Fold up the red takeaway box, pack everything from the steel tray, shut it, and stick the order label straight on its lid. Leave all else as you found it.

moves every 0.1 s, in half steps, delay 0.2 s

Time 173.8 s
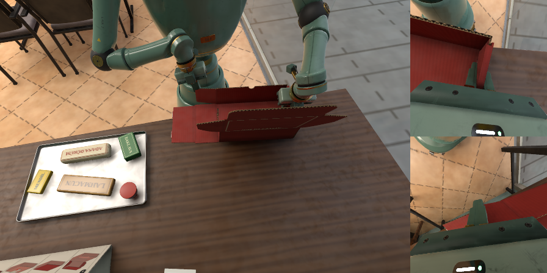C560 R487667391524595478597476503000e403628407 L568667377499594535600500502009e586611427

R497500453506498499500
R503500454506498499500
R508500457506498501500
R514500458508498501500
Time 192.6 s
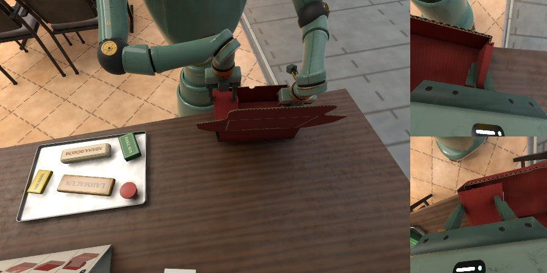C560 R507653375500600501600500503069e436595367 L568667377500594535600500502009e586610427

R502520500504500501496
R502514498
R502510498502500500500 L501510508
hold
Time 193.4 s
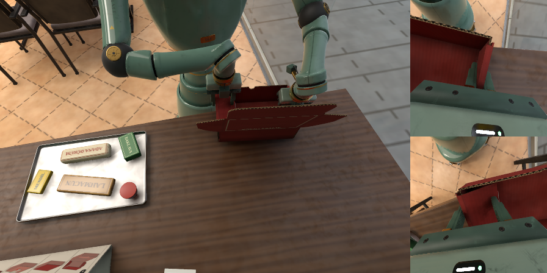C560 R508658375500600504600500503057e436599369 L568667377500594535600500502009e586611427

R498508500504500501493
R496510499504500501500
R494512499506500501490
R494512499506500501493
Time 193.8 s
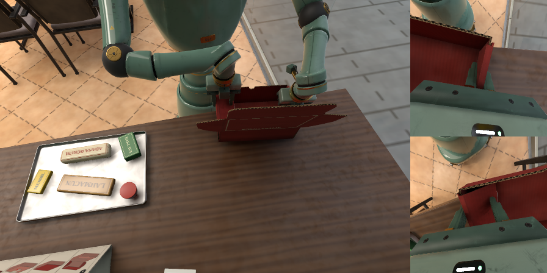C560 R507659376500600506600500503050e436599369 L568667377500594535600500502009e586611427

R496514499508500501496
R494514497510500499495
R494512497510500499495
R494510499512500502500
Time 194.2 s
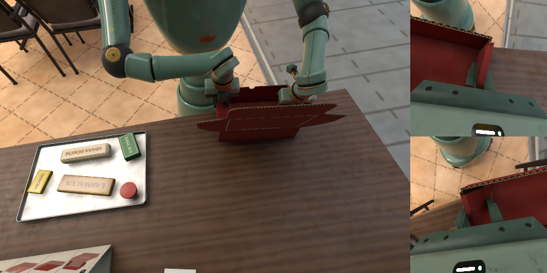C560 R506661375500599512600500503038e434601370 L568667377500594535600500502009e586611427

R496508499512500502492
R496506499512500500494
R496506499514500500493
R494506499514500502494
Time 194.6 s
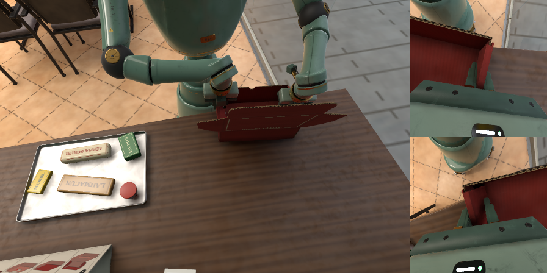C560 R505663375500598520600500503027e434602370 L568667377500594535600499502009e586611427

R492508499512500502490
R492508499514500502500
R490510499514500504490
R490512499511500506490
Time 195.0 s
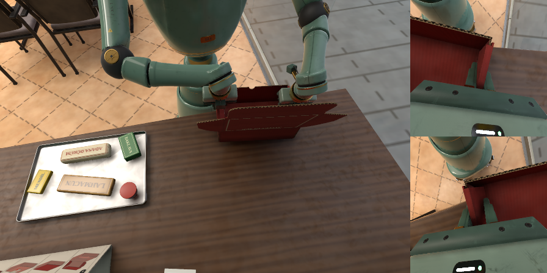C560 R505663375501595530600498503022e433602370 L568667377499594535600500502009e586611427

R488512498509500505490
R488514498507500505490
R490514499507500507500
hold
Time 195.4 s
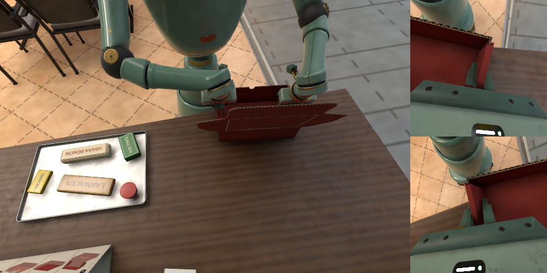C560 R504662375502593537600497503016e433602371 L568667377499594535600500502009e586611427

hold
hold
R492514499499500504490
hold
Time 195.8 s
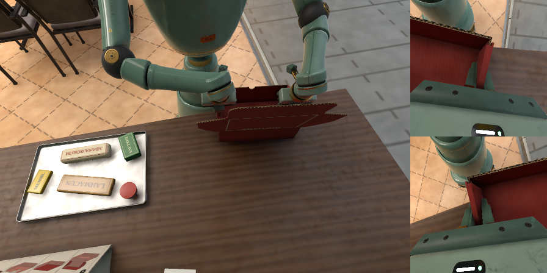C560 R504662375501592538600498503015e434602370 L568667377499594535600500502009e586611427

R498512498500500502497
hold
hold
hold
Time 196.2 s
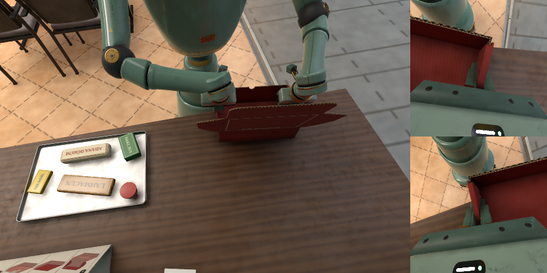C560 R503662375499592538600500503009e434602370 L568667377500594535600500502009e586611427

hold
R498514498 L501514508
R498516500
R498518500
hold
R498518498500500500507
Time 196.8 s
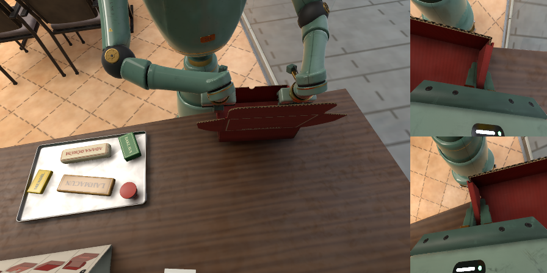C560 R503663375499592538600500503009e434602370 L568667377500594535600500502009e586611427

R498520500
hold
L501512508
R500514500
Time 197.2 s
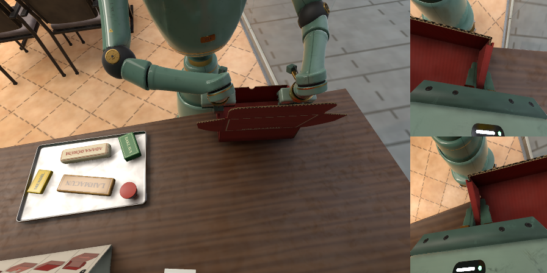C560 R503664375499592538600500503010e434602371 L568667377499594535600500502009e586611427

R498516500
R498516500
R498514502
R498514502
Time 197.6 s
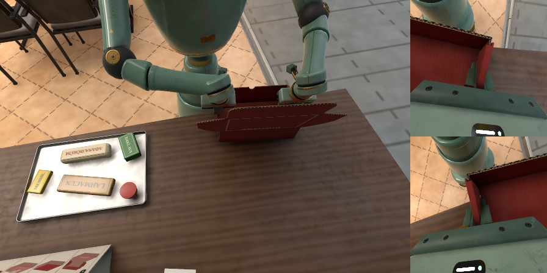C560 R503665375499593538600500503010e434603371 L568667377499594535600500502009e586611427

R498516502
R498516502
R500516502
R498516502
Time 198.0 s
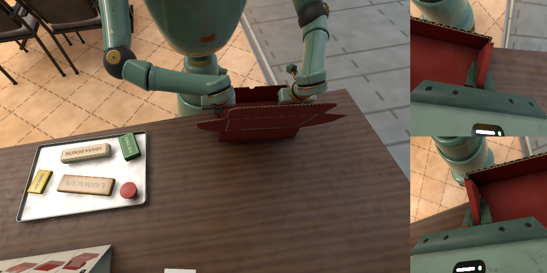C560 R503666375499593538600500503010e434603371 L568667377499594535600500502009e586611427

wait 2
R499514504 L501514508
R501514506 L502514510 B501499500
R503514509 L504514515 B502498500
R502514512 L506514517 B503497500
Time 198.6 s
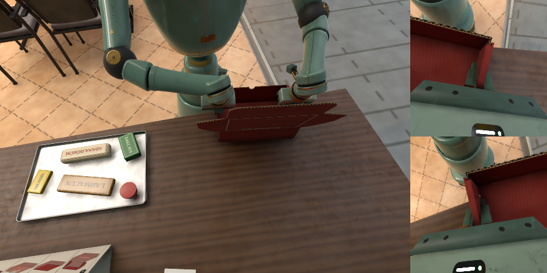C560 R503666375499593537600500503010e434603371 L568667377499594535600500502009e586611427

R504514515 L507514519 B505496500
R505514519 L509514524 B506495500
R507514521 L511514524 B506494500
R509514524 L510514526 B507493500
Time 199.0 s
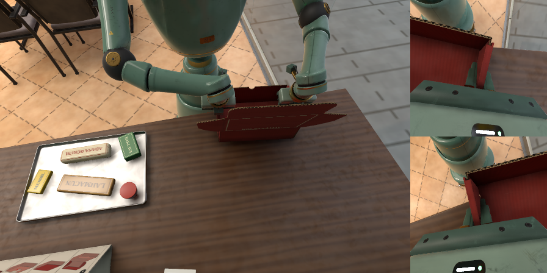C560 R503666375499593537600500503010e434604369 L568667377499594535600500502009e587611427

R510514526 L512514530 B509492500
R512514528 L513514532 B510491500
R512514530 L513514532 B510490500
R512512530 L515514535 B510490500
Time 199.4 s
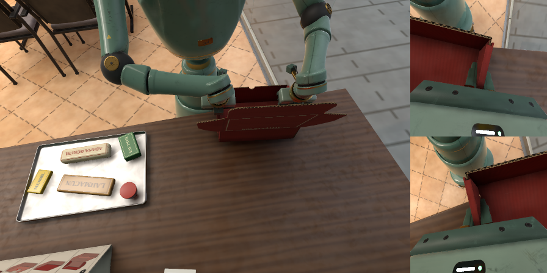C560 R503666375499593537600500503010e433604365 L568667377500594535600500502009e589611427

R513512532 L515514535 B511490500
R513512534 L517514537 B512489500
R515512535 L517514537 B512489500
R515512535 L517514537 B512489500
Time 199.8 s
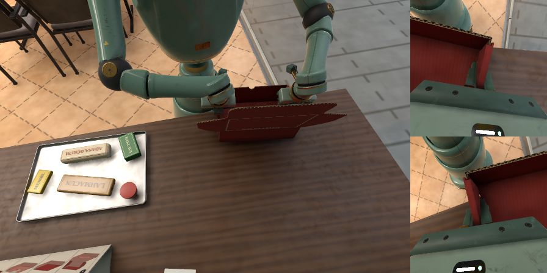C560 R503666375499593536600500503010e432605360 L568667377499594535600500502009e590611426

R515512535 L516514539 B512489500
R515512535 L516514539 B512489500
R515512535 L516514539e509504522 B512489500
R515512535 L517514537 B512489500
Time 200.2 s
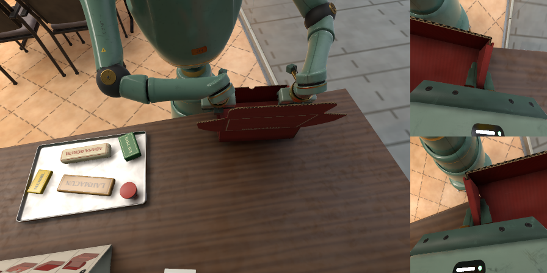C560 R503666375499593536600500503010e432606356 L568667377499594535600500502009e591611426

R515512535 L517514537 B511489500
R513512532 L517514535 B511490500
R514512530 L515514535 B511490500
R512512528 L515514533 B510491500
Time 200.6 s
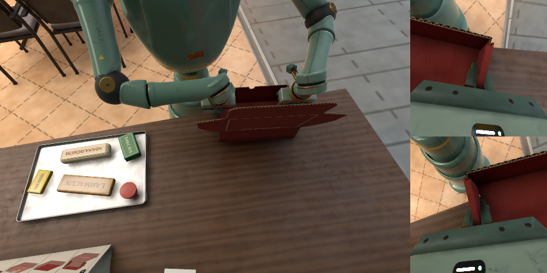C560 R503666375499593536600500503010e432607350 L568667377499594535600500502009e592610426

R512512526 L514514528 B509492500
R511512524 L512514528 B508492500
R509512522 L513514524 B507493500
R507512519 L511514522 B506494500
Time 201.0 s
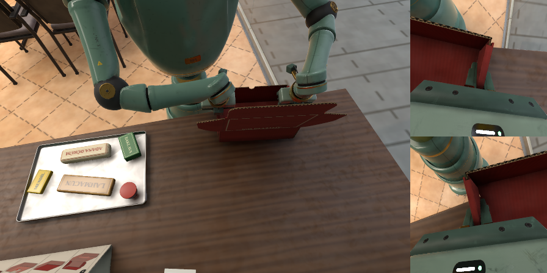C560 R503666375499593536600500503010e432608346 L568667377499594535600500502009e592609426

R506512517 L509514520 B505495500
R504512513 L508514517 B504497500
R502512510 L506514515 B503498500
R503512509
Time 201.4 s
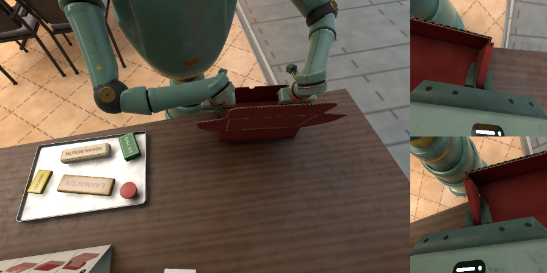C560 R503666375499593536600500503009e433608344 L568667377499594535600500502009e592609426

hold
R501516504
R501518504 L503512509
hold
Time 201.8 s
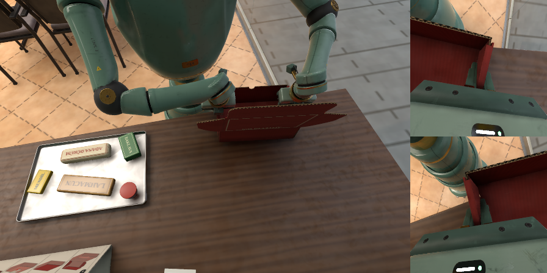C560 R503666375499593536600500503010e433608343 L568667377499594535600500502009e592609426

hold
R501510506 L503506507
R499504506 L503500507
R497494504 L501492506
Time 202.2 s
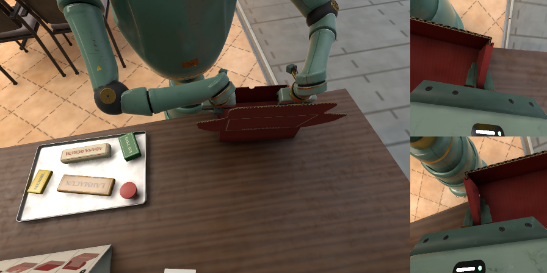C560 R503666375499593536600500503010e433608343 L568667377499594535600500502009e592608426

R492488501 L497486504508500499500
R484486487502498500500 L491486491
R478486472500496500500 L483488477500498498500
R475492466500494500500 L479492475500496498500
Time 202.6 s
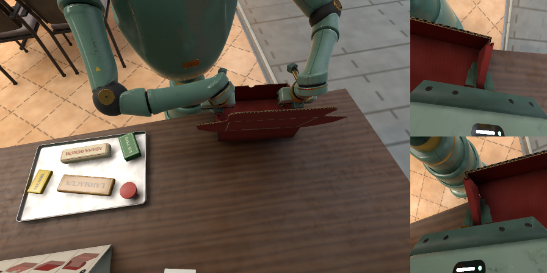C560 R502664374499592538600500503010e431607342 L567664377499592539600500503009e593607423

R474496468 L479494477500496498500
R476496470500496502500 L479496477498496498500
R474496470498496502500 L479498479498496500500
R474498468498496500500 L477500476498496500500
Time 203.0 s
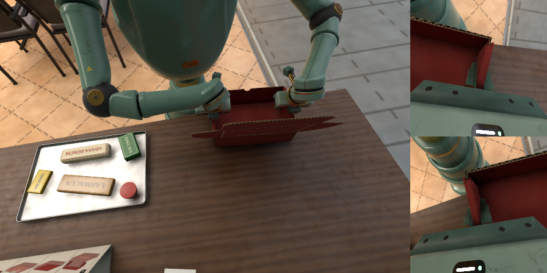C560 R497663367498592539600500506010e426605340 L562663371498592540600500506009e590606416

R475498466500496500500 L477500476498496498500
R475498466500496500500 L477500476498496498500e481508477
R474500468500496500500 L477500476498496498500
R476500468500496500500 L477502478498496498500
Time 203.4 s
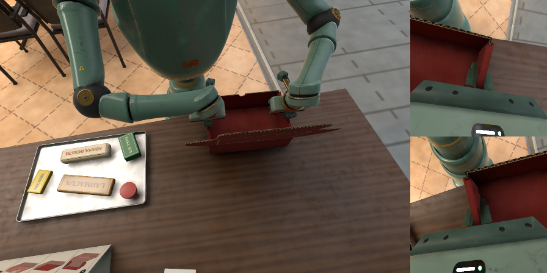C560 R492663360496592538600500510009e422603338 L557663366497592540600500509009e587607411

R476502468498496500500 L479502479498496498500
R476502468498496500500 L479504477
R476502468500496500500 L478504474498496498500
R476502468500496500500e484502500 L477506476498496498500
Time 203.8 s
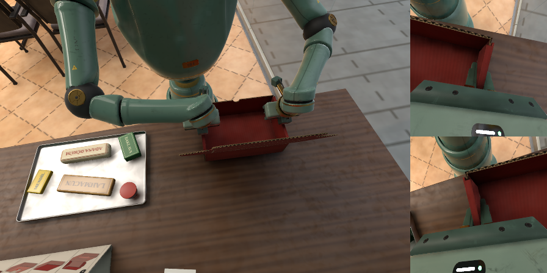C560 R487663353495592538599500513009e418602337 L552664361496592539599500512009e583608406

R476504468500496500500 L477506476498496498500
R476506468500496500500 L477506478498496498500
R476508468498496500500 L477506480498496498500e474510484
R478510472 L480510483
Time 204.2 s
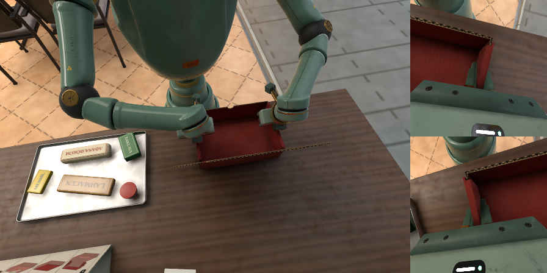C560 R482664346494592538599500516010e415602337 L547665356495592539599499515009e579609401

R483510479500498500500 L486514488500498500500
R490514488 L493516495
R494516497 L498518502
hold
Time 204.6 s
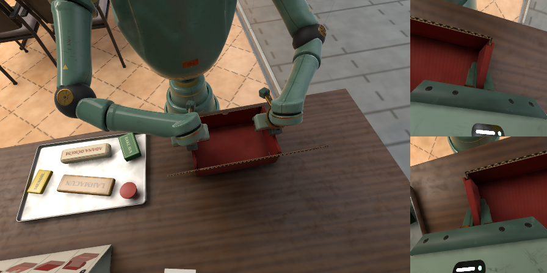C560 R479666341494593536598500518010e413602337 L543666353494593536598499517009e575611399

L501512504
R496510499
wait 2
R500502498500500500500
hold
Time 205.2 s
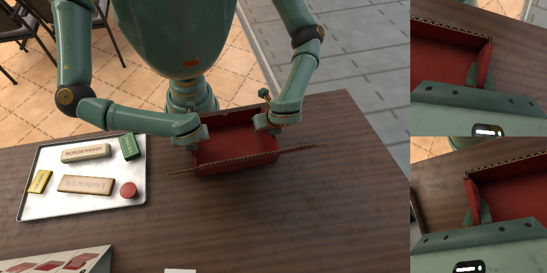C560 R479666341494594535598500518009e413602337 L543667353494594534598500517009e575612400

hold
hold
R500500498500500500500
hold
hold
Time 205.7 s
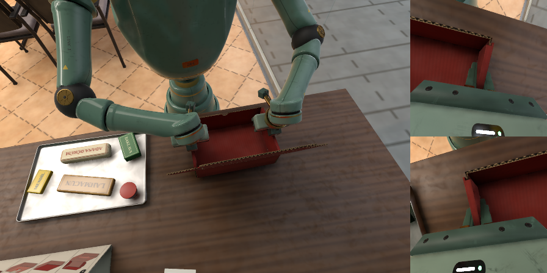C560 R479666341494594534598500518009e413602337 L543667353494594535598499517009e575612400

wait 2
R500500500500500500517 L501512504510502499517
hold
L499512504510500501500
R502502498502500500500
hold
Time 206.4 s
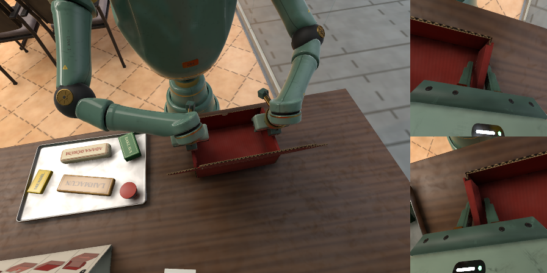C560 R479666341494594534598500518026e413602337 L543667353495594535599499517026e575612400

hold
R500500500502500500500 L501506504
R498496502506500501500 L501496504
R495488503 L502482502506500501500
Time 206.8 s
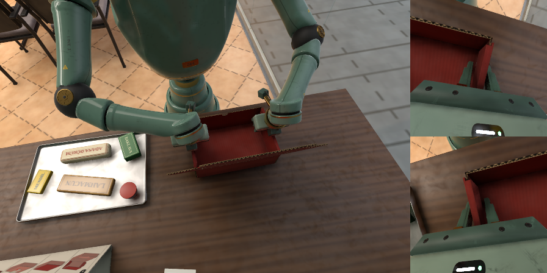C560 R479666341494594534598499517026e413602337 L543667353495594535599499517026e575612400

R496476501496500501500 L500466500498502500500
R498464500488500498500 L501450496486502498500
R500456498484500498500 L503440492478500497500
R502454498482500497500 L503436492478500497500e529478510
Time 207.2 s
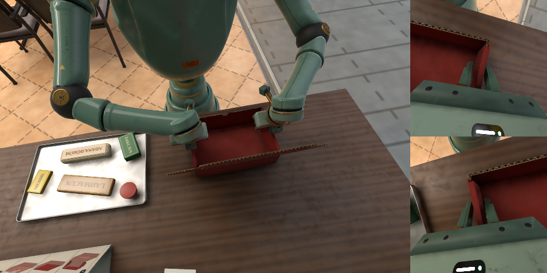C560 R478661341494595532598500518026e411599335 L543660352496595531599499516026e579608400

R503452496482498497500 L503434492478500497500
R501448494484494496500 L503438492480502497500
R499444492484492496500 L505446491484508498500
R497448491486490498500 L509456491490518501505
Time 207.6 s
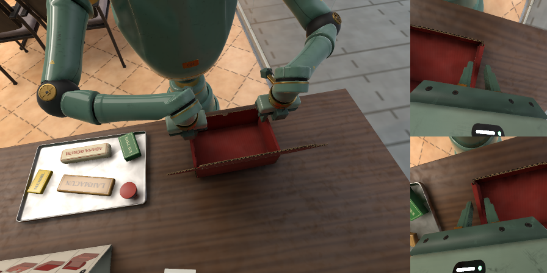C560 R479651340497598519598499519026e408593332 L544646350499599515599499516026e585602402

R495458491486490498500 L514464490496526501500
R492470489490488497504 L518468490498528502500e503490496
R486480486494486497500 L520470491498530502500
R476486482496486499504e477500503 L522474491498530502500e512480500
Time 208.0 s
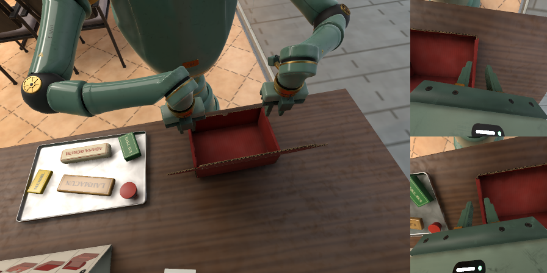C560 R478642337498600509596499527030e406586330 L547637348500600509600500499031e587598401

R469488479498486500500 L524476489498530502500e516472498
R461490476498484500504 L526478490498530502500
R456492471496484499500 L528480490498530502504
R452492471496486499504 L530480490498530502500e511488506
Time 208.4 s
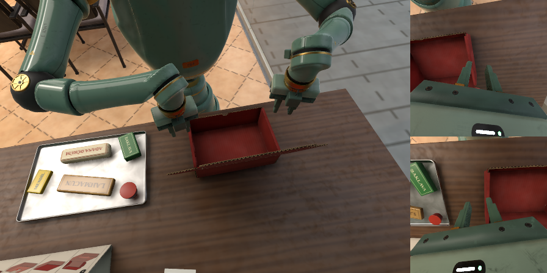C560 R471639333498600507593499538038e400586331 L552632346500600508597501476031e590594401

R448492468498486498500 L529480492498530502500e513480506
R448494468498484498504 L527480492498530502500
R450498468496484499500 L526480490498530502500
R454500469496486499503 L524480489498530502500
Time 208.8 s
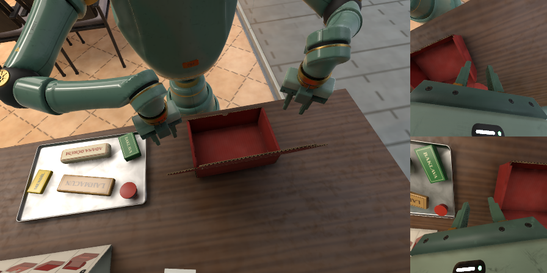C560 R461637326500600505588498548046e389585334 L559628344500600506589502455035e592591402

R456502471498486500500 L522480489498530502504e508482499
R458504471498486500504 L522482489498530502500
R462504470498486500500 L522482489500530502500
R464504470498488500500 L522482489500530500500e505484497
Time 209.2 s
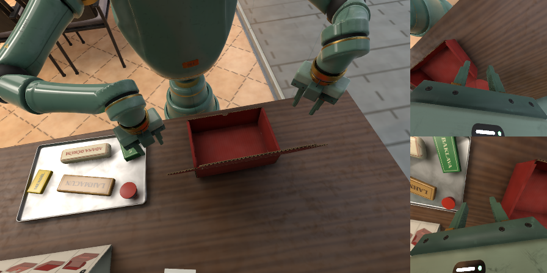C560 R451638319500600503582499558053e382585337 L564624341500600504576503436039e594588402

R466506473500488500500 L520482489500530500500
R466508473500488500505 L520482489500530500500e505480497
R466514471500488500500 L520482491500530502504
R466518469500486500503 L520482491500530502500e505482497
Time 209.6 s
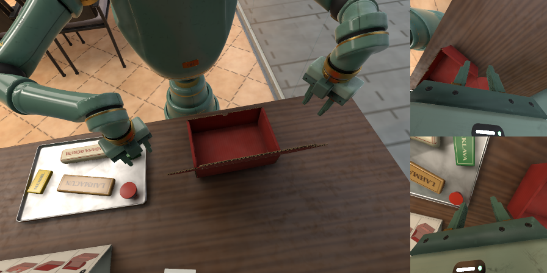C560 R443639312500600502576498565058e377585340 L568620339500600505559504420039e594585401

R466520469500486500500 L518484490500530502500
R466522469498488500503 L518484489500530500500
R468524471498488500500 L518486489500530500500e501488494
R470524471498488502503 L516486490498530502500
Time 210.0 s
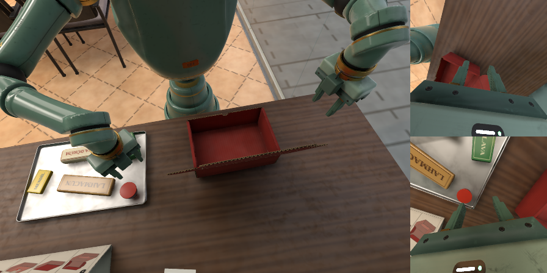C560 R436644305500600503569498572064e375587342 L573617336500600505540504408043e594582400

R476520474500490500500 L513488492498526502500e502482498
R481516479500492500500 L509490493500520500500
R486514488500494500500 L507492495500514500500
R491510493498496500500 L505496497500510500500
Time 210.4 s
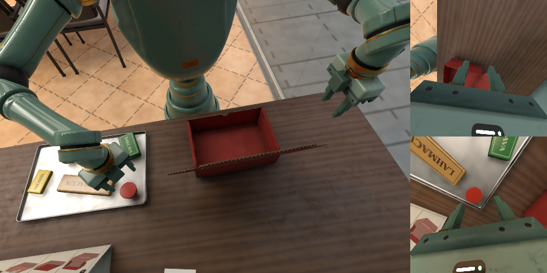C560 R431648299500600503563498578067e375588343 L576614334500600504521504402043e595579399

hold
hold
hold
hold
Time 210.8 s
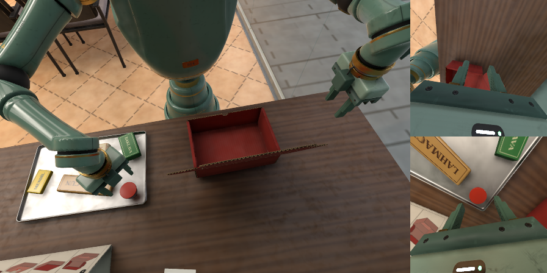C560 R430650298500600502562499579067e374589343 L576613334500600504516504401043e594579399

R500508500
R500516500
R500522498498500500500
R500528498
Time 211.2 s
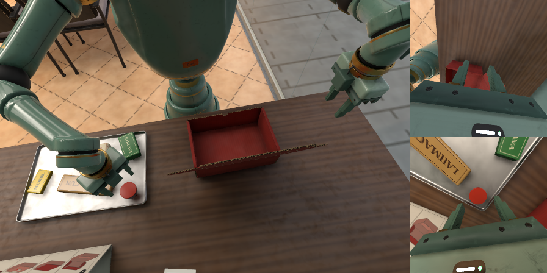C560 R430652298500600502562499579067e375590344 L576614334500600504517504401043e594579399

R500532498498500500500
R500532500498500500500
R500530500
R500532500
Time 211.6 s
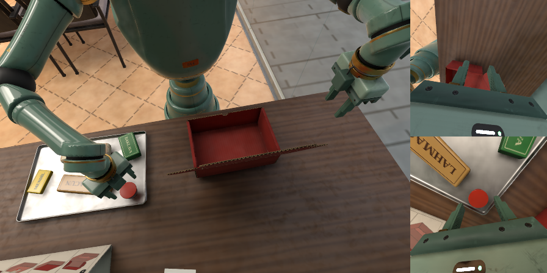C560 R430658298500600501562500579067e376593344 L576614334500600504517504401043e594579399

R500532500
R498532500498500500503
R498526502
R500518502500500500497
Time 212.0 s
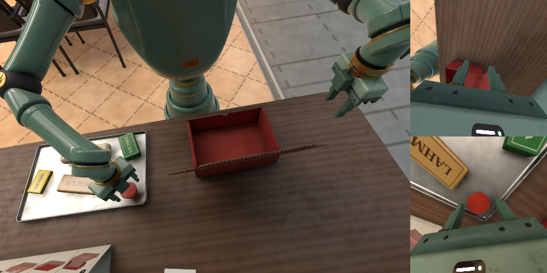C560 R430665298500600500562500579071e377596345 L576614334500600504517504401043e594579399

hold
R500502500
hold
hold
